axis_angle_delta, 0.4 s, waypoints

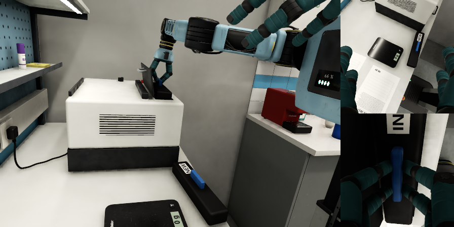R 399 -606 242, 14 0 -99, -99 0 -14, 7, tips 19 -12 130, 19 11 130, -19 11 130, -19 -12 131. L 381 66 419, 25 -69 -68, -90 -42 10, 112, tips 19 66 131, 19 -66 131, -19 -66 131, -19 66 131. Camera 589 339 379, -25 -92 -29, -97 23 9

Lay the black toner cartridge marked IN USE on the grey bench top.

right position: -1.3 2.5 13.0; rotation: -0.77 -0.16 0.61 8.3; gripper: 0.0; thumb: 0.0 2.7 -1.7; index: 0.0 -4.0 -3.2; middle: 0.0 -4.0 -3.2; ring: 0.0 4.1 -3.4
left position: 0.0 0.0 0.0; rotation: -0.51 -0.85 0.13 0.1
